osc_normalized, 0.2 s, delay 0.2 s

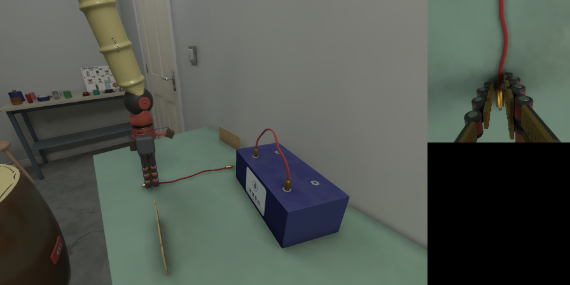R 440 180 20, -3 0 -100, -3 -100 0, 15. Base. Camera 446 -439 433, 31 85 -43, 93 -36 -4

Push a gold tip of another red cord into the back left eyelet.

[-0.003, -0.004, 0.001, 0.000, 0.000, 0.000, 0.91, 0.000, 0.000, 0.000]
